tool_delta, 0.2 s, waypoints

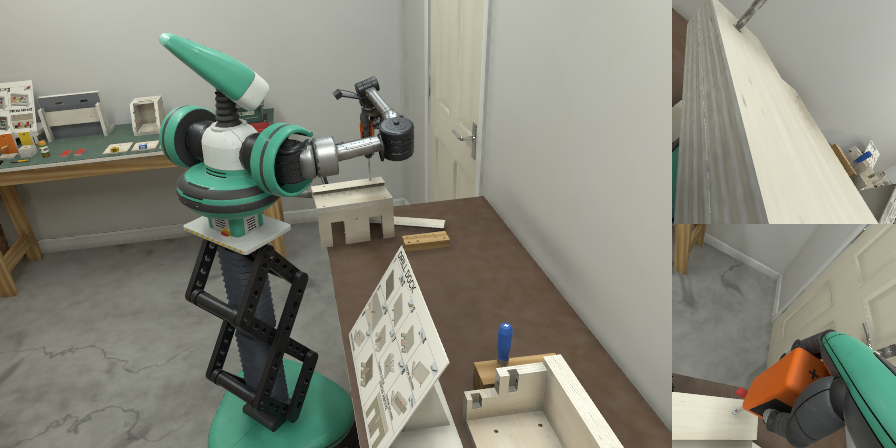R 61 654 1821, -4 100 -6, 20 7 98, 36, tips 16 22 124, 24 73 125, 6 73 125, -10 43 56, -22 42 51. L -4 869 1693, 11 0 -99, -99 2 -11, 13, tips 14 -30 124, 22 -58 125, 4 -58 125, -13 -57 121, -28 -56 109. Base. Camera 971, -4 48 88, 100 8 0

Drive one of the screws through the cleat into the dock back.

R499498507501501501485t507535487i497484496m499481494r500500500l501499501 L502498501499494499487t503464484i498516494m500510495r501506497l501503499 B500500500
